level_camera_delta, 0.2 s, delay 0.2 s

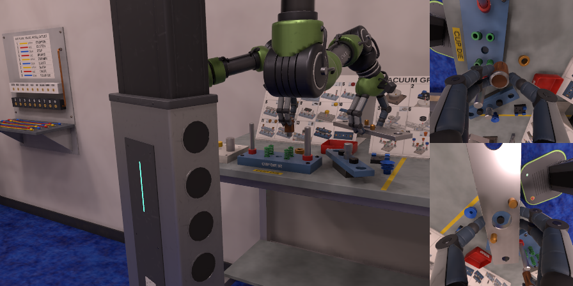R 415 224 1074, -1 100 0, -93 -1 -37, 51, tips 0 -34 145, 12 34 147, -12 34 147. L 239 238 1315, 3 100 4, 54 -5 84, 22, tips 0 19 145, 12 -20 146, -12 -21 146. Base. Camera 387, -1 23 97, 100 5 0

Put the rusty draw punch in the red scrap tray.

R501497500500500500485t500541483i500465488m500465488 L595507551519500488485t500480492i500517494m500517494 B500500500
